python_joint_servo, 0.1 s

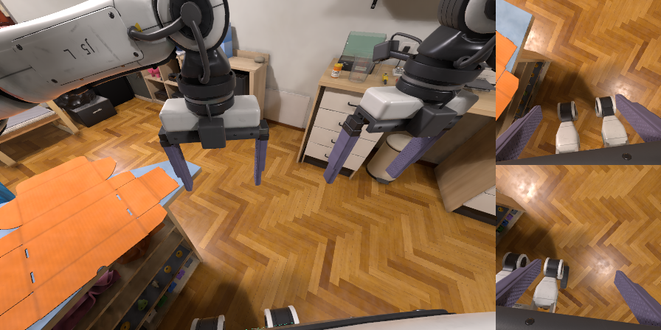R joints 90 60 -60 121 -73 115 -115, 354 -264 203, 0 0 -100, 0 -100 0, 128. L joints 100 16 -77 102 -76 103 -91, 374 18 191, 0 0 -100, 0 -100 0, 128. Torso joints 255. Base. Head -6 46. Camera 152 -8 464, 69 -7 -72, -10 -99 0
right.servo_j([1.573, 1.040, -1.054, 2.109, -1.282, 2.011, -2.006])
right.gripper.move(0.128)
left.servo_j([1.750, 0.283, -1.344, 1.786, -1.335, 1.800, -1.591])
left.gripper.move(0.128)
torso.move(0.255)
base.move(0.000, 0.000, 0.000)
head.move(-0.105, 0.806)

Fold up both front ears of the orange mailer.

right.servo_j([1.573, 1.038, -1.055, 2.108, -1.285, 2.011, -2.007])
left.servo_j([1.749, 0.284, -1.345, 1.786, -1.337, 1.799, -1.594])
base.move(-0.001, 0.000, 0.018)
head.move(-0.105, 0.804)
